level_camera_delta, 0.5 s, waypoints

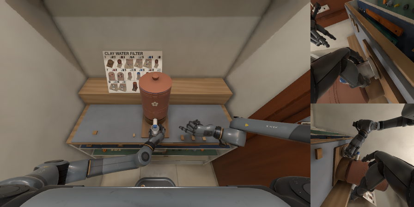R 205 552 306, -38 40 83, -92 -14 -35, 71, tips 16 -13 122, 29 106 123, 6 44 75, -13 40 67. L 2 658 318, -19 34 92, -98 0 -20, 50, tips 17 -12 124, 26 -79 125, 6 -80 125, -15 -73 121. Base. Head 0 50. Camera 725, 0 77 64, 100 0 0

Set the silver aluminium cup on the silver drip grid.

R500500500500500500499t500500500i500500500m500500501r500500500 L500503500500500500497t500498500i500501500m500502500r500499500 B500500500 E501500
